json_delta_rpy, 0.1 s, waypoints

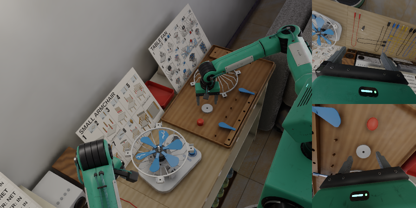R 530 -377 66, 0 0 -100, 87 49 0, 73. L 537 334 429, 0 0 -100, 0 100 0, 110. Base. Camera 140 598 1322, 37 -53 -76, -87 -47 -10

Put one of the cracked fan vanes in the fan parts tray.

{"right": {"position": {"x": 2.6, "y": 20.3, "z": 39.1}, "rotation": {"roll": -0.1, "pitch": 0.1, "yaw": 0.0}, "grip": 0.56}, "left": {"position": {"x": 0.2, "y": 1.1, "z": -0.3}, "rotation": {"roll": 0.0, "pitch": -0.1, "yaw": 0.0}}, "base": {"forward": 0.3, "left": 0.8, "turn_left": 0.0}}
